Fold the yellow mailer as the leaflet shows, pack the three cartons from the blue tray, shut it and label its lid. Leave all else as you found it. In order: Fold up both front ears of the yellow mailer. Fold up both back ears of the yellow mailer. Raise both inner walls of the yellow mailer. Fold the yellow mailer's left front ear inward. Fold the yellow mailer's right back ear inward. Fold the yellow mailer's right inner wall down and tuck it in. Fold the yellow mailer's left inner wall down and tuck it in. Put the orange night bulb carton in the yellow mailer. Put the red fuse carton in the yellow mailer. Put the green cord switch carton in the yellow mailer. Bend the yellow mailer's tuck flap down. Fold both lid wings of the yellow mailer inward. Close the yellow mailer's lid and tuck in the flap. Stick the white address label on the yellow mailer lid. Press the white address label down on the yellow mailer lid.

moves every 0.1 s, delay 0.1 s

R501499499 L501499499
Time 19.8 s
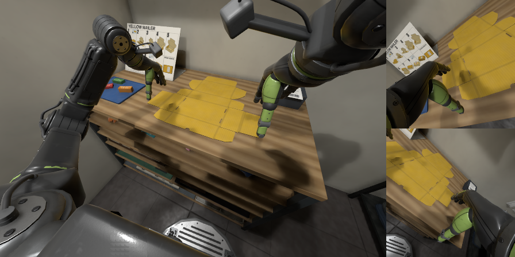C546 R536548306500600501530499596096t515488623i521606624m504606625r487607622l472604602e602518268 L462570368500600500469500405096t515512623i521394624m504394625r487393622l472396602e405571316 E518546

Lm500502500
Li498500500m500519499r500511501l500502501
Li496500500m500544485r500542494l502524507
Li495500500m502555462r502563467l506554496
Lm502540457r503550448l507561468
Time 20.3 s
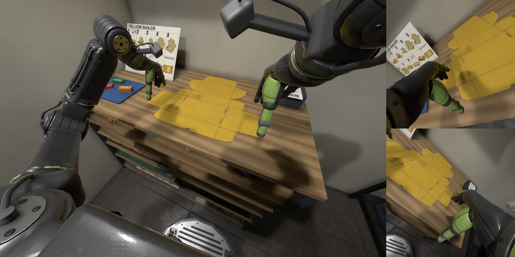C546 R536548307500600500530500595096t515488623i521606624m504606625r487607622l472604602e602518268 L462570368501600499469500405086t515512623i518395624m504429617r487424620l473412608e405571316 E518546

Li498500500m502517470l505538455
Ll501510465
Lm500501494l500500486
Lm500500495r500499495l500499494
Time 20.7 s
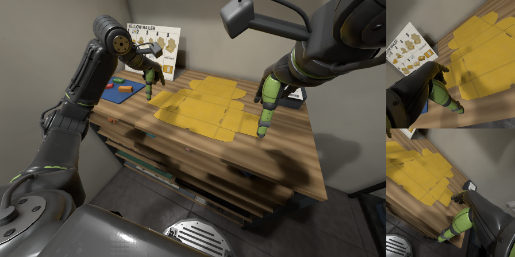C546 R536548307500600500530500595096t515488623i521606624m504606625r487607622l472604602e602518268 L462570368501600499469500405072t515512623i515395624m506457579r490461571l478462564e405571316 E518546

Rm500498500
Ri498500500m500481499r500489501l500498501
Ri496500500m500456485r500458494l502476507
Ri495500500m502445462r502437467l506446496
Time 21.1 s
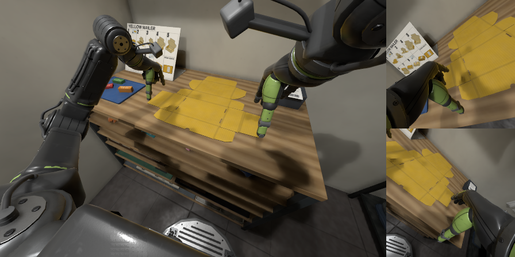C546 R536548307500600500530500595091t515488623i519605624m504583622r487589622l472597606e602518268 L462570368501600499469500405072t515512623i515394624m506457574r490460566l479461560e405571316 E518546

Rm502460457r503450448l507440468
Ri498500500m502483470l505462455
Rl501489465
Rm500499494l500500486
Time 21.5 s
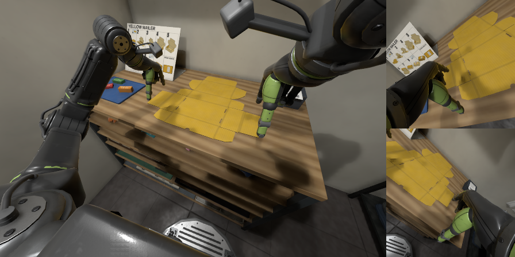C546 R536548307500600500530500595071t515488623i516605624m506544580r490539572l479537570e602518268 L462570368501600499469500405072t515512623i515394624m506457574r490460566l479461560e405571316 E518546

Rm500500495r500501495l500501494
R500500498
R499501497499499501500
R497503495497498503500
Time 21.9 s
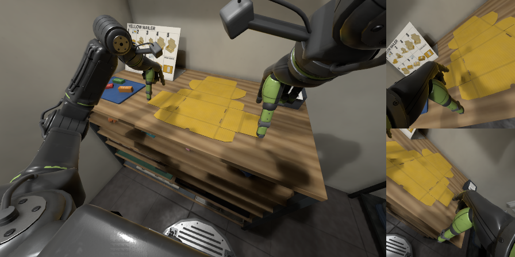C546 R536548306500600500529500596072t515488623i515606624m506543574r490540566l478539560e602518268 L462570368501600499469500405072t515512623i515394624m506457574r490460566l479461560e405571316 E518546

R495506493495498506500e505504499
R493508491493497508500e506504497
R491510488491496510500e508508498
R488510485490495513500e509511498
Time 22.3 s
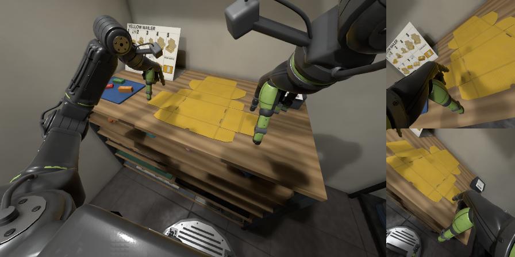C546 R532552303491599491525511596072t515488623i515606624m506543574r490540566l478539560e604519267 L462570368501600499469500405072t515512623i515394624m506457574r490460566l479461560e405571316 E518546

R485509482488495515500e510512497
R483508478486495518500e511514496
R481505475484495521500e513516495
R480500473483495523500e514516494
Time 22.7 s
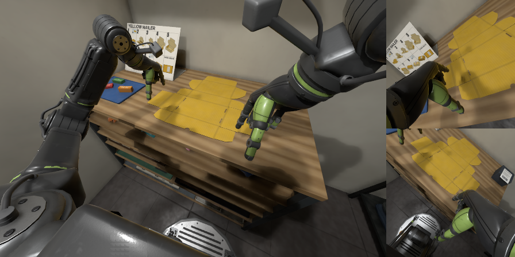C546 R524555294469590470512535593072t515488623i515606624m506543574r490540566l478539560e608524266 L462570368501600499469500405072t515512623i515394624m506457574r490460566l479461560e405571316 E518546

R479494472481496526500e514518493
R479487472480498528500e516520491
R480480473478500530500e515520490
R483471476477502532500e516522488
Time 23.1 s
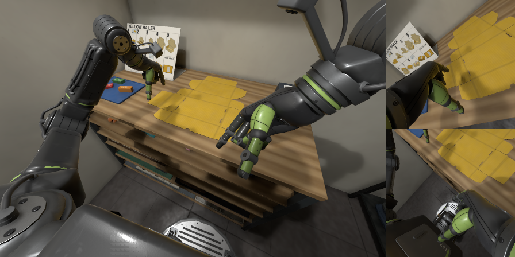C546 R514551281440559446488560579072t515488623i515606624m506543574r490540566l478539560e614532263 L462570368501600499469500405072t515512623i515394624m506457574r490460566l479461560e405571316 E518546

R487463483476505534500e516523486
R492456491474507535500e515522485
R499452500472510536500e514522483
R508450511470513536500e514523481
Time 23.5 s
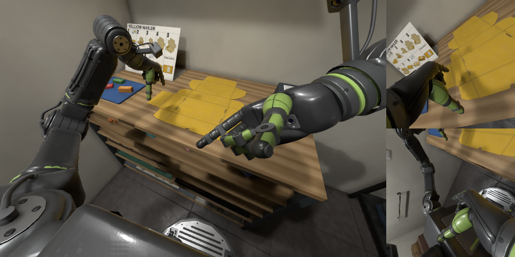C546 R508532275420500440459573555072t515488623i515606624m506543574r490540566l478539560e620541258 L462570368501600499469500405072t515512623i515394624m506457574r490460566l479461560e405571316 E518546

R517451523468516534500e512522481
R525456535466518533500e511519480
R533463546464520532500e510516480
R541473554461521530500e508513481
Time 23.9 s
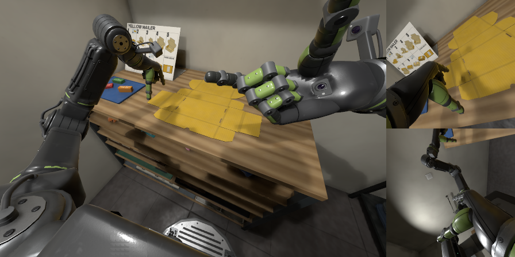C546 R516509289426437477433567533072t515488623i515606624m506543574r490540566l478539560e626549249 L462569368500600499469500405072t515512623i515394624m506457574r490460566l479461560e405571316 E518546

R547485559457520529500e508511481
R551497561455519529500e504508486
R554508560453519529500
R555520555452517529500
